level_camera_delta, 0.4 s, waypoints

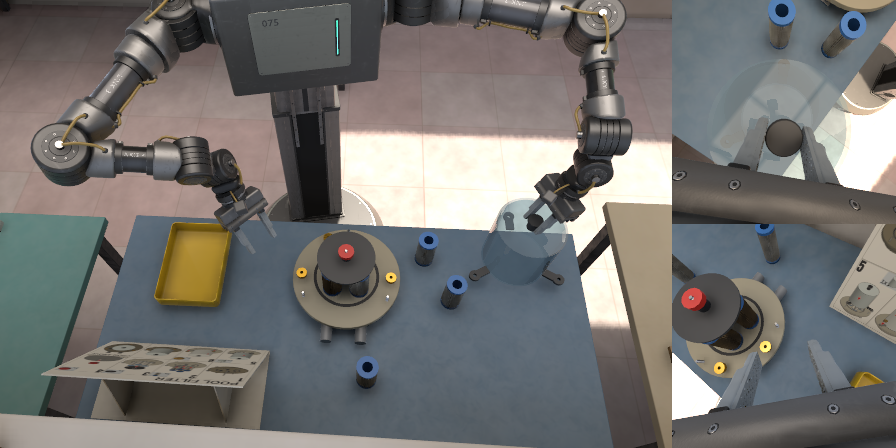R -202 1072 582, 39 82 -42, -73 -1 -68, 54. L 461 1089 634, -32 94 -12, -36 0 93, 37. Base. Camera 1319, -2 86 50, 100 2 0

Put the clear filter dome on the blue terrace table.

R499500500500500500500 L510537497500500499490 B500500500
